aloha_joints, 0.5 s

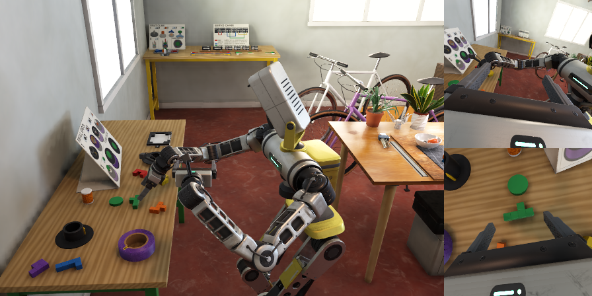R joints 55 34 -43 92 -149 90 47, 606 -245 70, 59 -14 -80, -22 -97 0, 102. L joints 61 24 -21 89 -55 85 -43, 431 56 334, -26 -96 -7, -96 27 -2, 110. Torso joints 331. Base. Camera 648 1131 951, -25 -86 -45, -96 28 0
[1.058, 0.425, -0.360, 1.554, -0.953, 1.478, -0.744, 1.00, 0.960, 0.585, -0.746, 1.611, -2.602, 1.565, 0.814, 0.93, 0.331, 0.000, 0.000, 0.000]

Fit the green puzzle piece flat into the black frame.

[1.058, 0.425, -0.360, 1.553, -0.953, 1.478, -0.744, 1.00, 0.958, 0.578, -0.751, 1.575, -2.609, 1.533, 0.803, 0.93, 0.331, 0.000, 0.000, 0.000]
